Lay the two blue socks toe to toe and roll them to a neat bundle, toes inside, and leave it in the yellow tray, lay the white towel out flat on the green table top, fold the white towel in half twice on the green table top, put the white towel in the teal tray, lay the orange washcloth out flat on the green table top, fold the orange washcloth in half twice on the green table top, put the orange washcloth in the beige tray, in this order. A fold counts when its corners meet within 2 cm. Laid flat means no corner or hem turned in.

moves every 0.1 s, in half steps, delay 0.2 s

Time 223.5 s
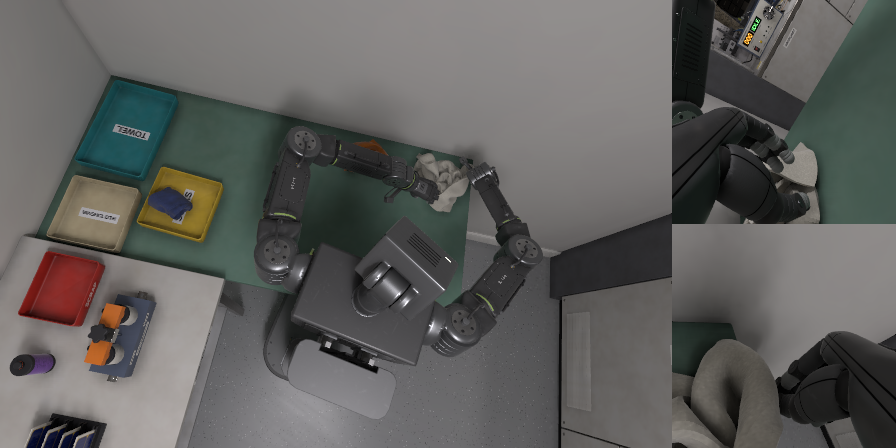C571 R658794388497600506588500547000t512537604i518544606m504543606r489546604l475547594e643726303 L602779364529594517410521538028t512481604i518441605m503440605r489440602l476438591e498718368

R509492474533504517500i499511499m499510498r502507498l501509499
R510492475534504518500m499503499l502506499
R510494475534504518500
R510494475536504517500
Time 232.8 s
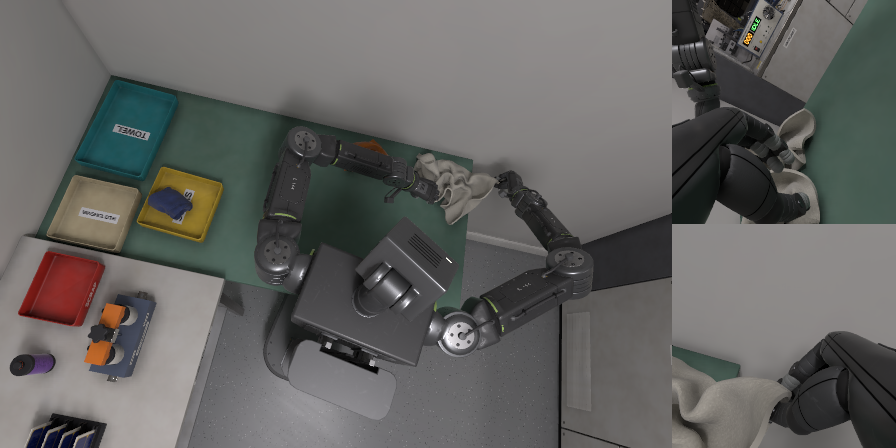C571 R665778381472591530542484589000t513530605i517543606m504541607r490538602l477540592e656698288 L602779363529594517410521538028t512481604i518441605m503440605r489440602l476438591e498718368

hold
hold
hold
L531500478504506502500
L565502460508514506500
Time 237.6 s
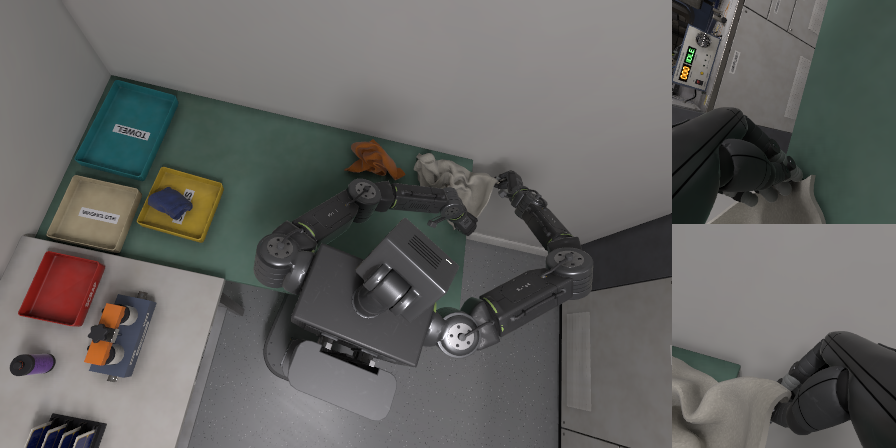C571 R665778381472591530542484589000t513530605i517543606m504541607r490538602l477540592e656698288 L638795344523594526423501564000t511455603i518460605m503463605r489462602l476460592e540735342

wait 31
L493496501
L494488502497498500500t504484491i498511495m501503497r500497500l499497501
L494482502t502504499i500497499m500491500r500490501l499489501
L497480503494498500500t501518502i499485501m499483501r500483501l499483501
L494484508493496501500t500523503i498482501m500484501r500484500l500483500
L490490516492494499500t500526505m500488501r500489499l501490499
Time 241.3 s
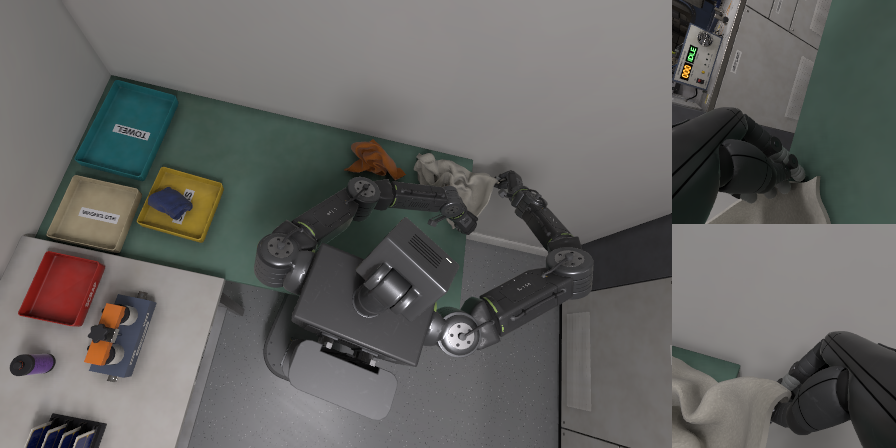C571 R665778381472591530542484589000t513530605i517543606m504541607r490538602l477540592e656698288 L638793345522594525423501564000t513453601i520460604m503460604r489456603l475454593e540734343

L487496522490494501500i500489501m501491500
L485498523490494501500i499497500l501499499
L489502518t500503500
L492508509
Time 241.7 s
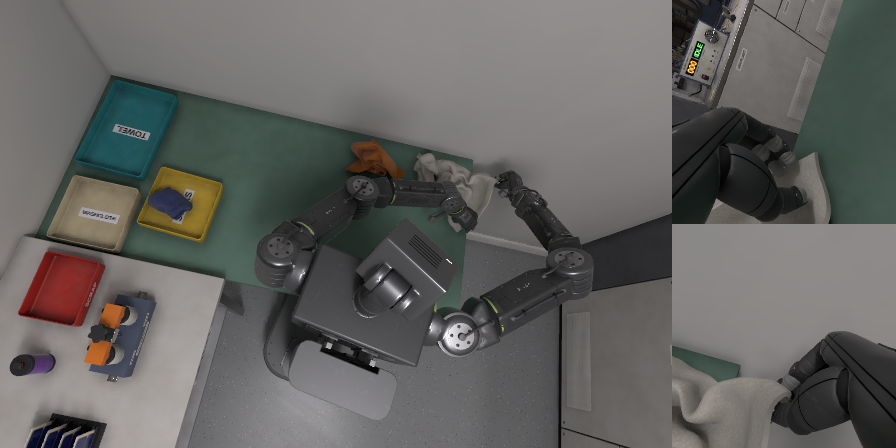C571 R665778381472591530542484589000t513530605i517543606m504541607r490538602l477540592e656698288 L637792347521595521421504562021t512477605i518443605m503444605r489442602l476441592e539734344

L494516502
L494520500500498500500
L496516498
hold
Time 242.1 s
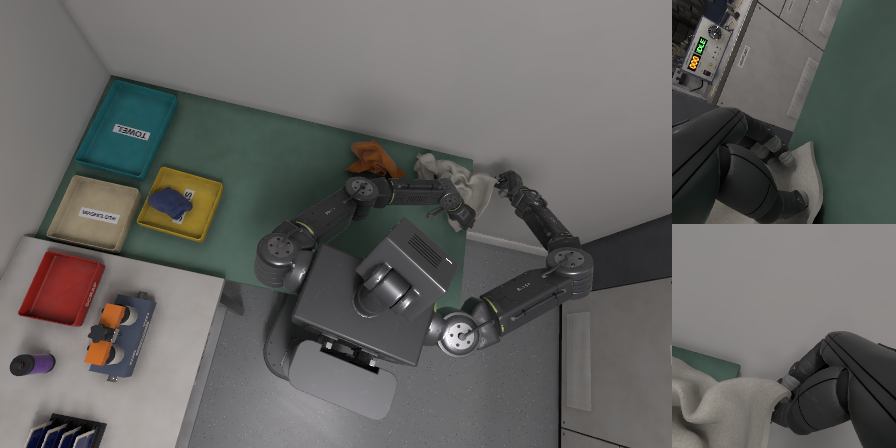C571 R665778381472591530542484589000t513530605i517543606m504541607r490538602l477540592e656698288 L636794349521596519420505560024t513479605i517443605m504442605r489442602l477441592e539735343

hold
Li501499500
Lt502500500
hold
L496508498t501498500i501501500m500502500r500503500l500503500
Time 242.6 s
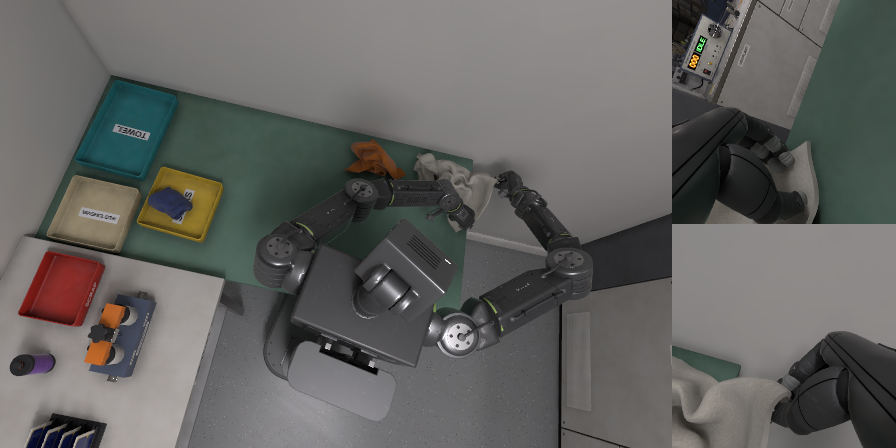C571 R665778381472591530542484589000t513530605i517543606m504541607r490538602l477540592e656698288 L636794349521596520420505560024t512479604i517443605m504442605r489442602l477441592e539735342

Lt501496500i500503500m500504500r500505500l500505500
Ll500505500
Lt501496500m500504500r500505500l500505500
L494506500t502496500i500503500m500504500r500505500l500505500
Li501504500m500504500r500505500l500505500
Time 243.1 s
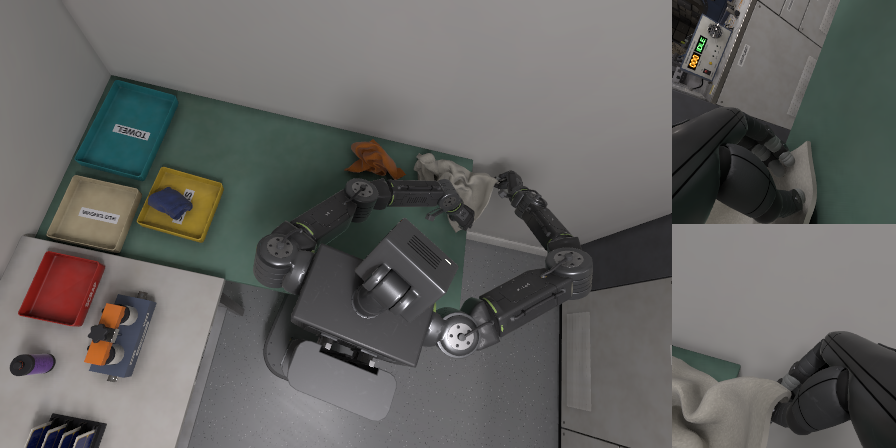C571 R665778381472591530542484589000t513530605i517543606m504541607r490538602l477540592e656698288 L636794349521596520420505560019t511476604i517443605m504446605r489446602l477445592e539736342

Lt502496500m500504500r500505500l500505500
L496506498t502496500i501504500m500504500r500505500l500505500
Lt501496500i500499500m500504500r500505500l500505500
Lt501495500m500504500r500505500l501505500
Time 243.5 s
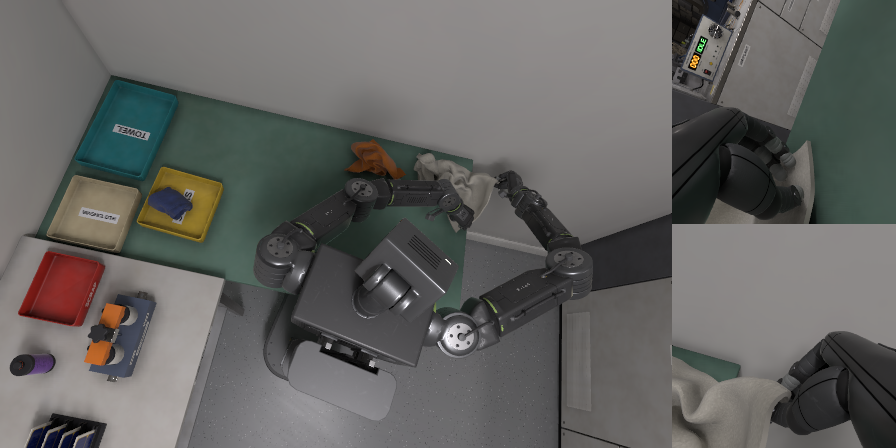C571 R665778381472591530542484589000t513530605i517543606m504541607r490538602l477540592e656698288 L636794349521596519420506560013t511473604i518445605m504450605r489453602l476452592e539736343

Lt501495500m500504500r500505500l501505500
Lt502494500m500504500r500505500l500505500
Lt502494500i500499500m500505500l500503500
Lt502493499m500505500
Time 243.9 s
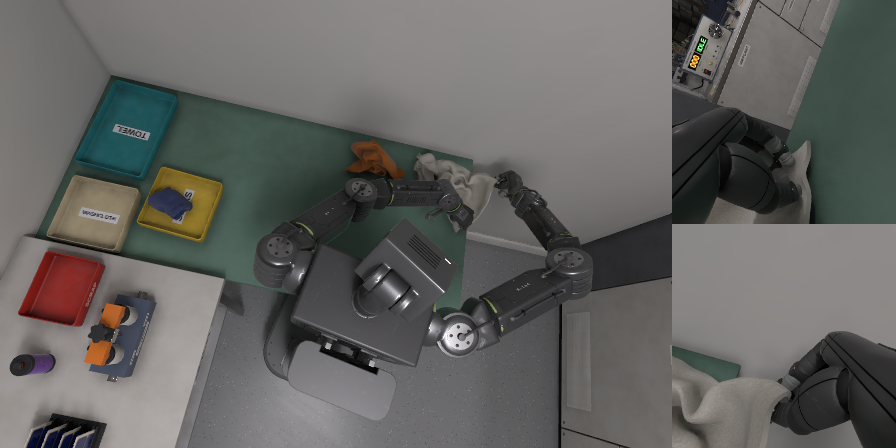C571 R665778381472591530542484589000t513530605i517543606m504541607r490538602l477540592e656698288 L636794349521596519420505560008t510470605i517444605m504455605r489459602l477458592e539736343

Lt502493500m500505500
Lt503493500i501498501
Lt503493499m500502499r500499500
Lt503487496i500504500m500505498r500497500l500497500
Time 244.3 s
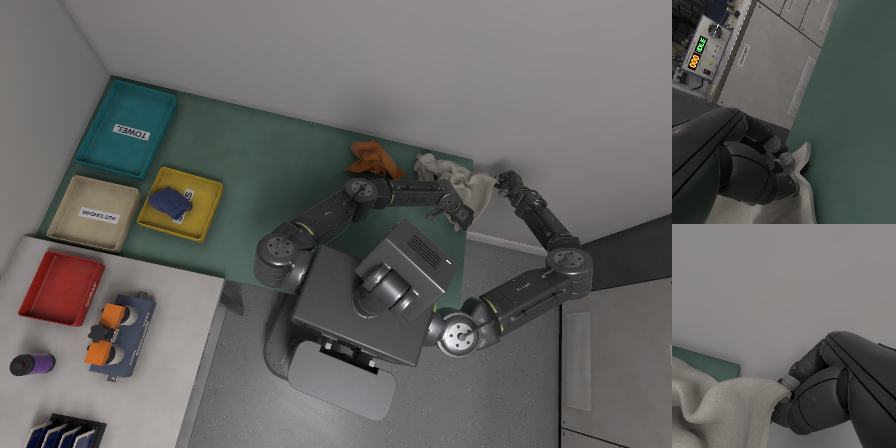C571 R665778381472591530542484589000t513530605i517543606m504541607r490538602l477540592e656698288 L636794349521596519420505560002t510466606i517444605m503459606r489461602l477460592e539736343

Lt504479492i500509498m501507496r500498500
Lt504475489i500511497m501509495l500498500
Lt503480491i500510497
L494504500
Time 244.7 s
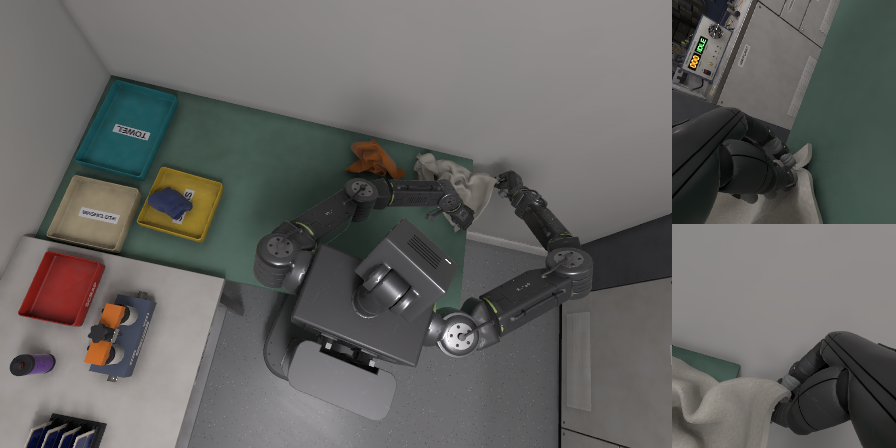C571 R665778381472591530542484589000t513530605i517543606m504541607r490538602l477540592e656698288 L636794349521596519420505560000t512459604i517446605m503459606r489459602l477458592e539736343

hold
Lm501504498
Lt502491495
hold
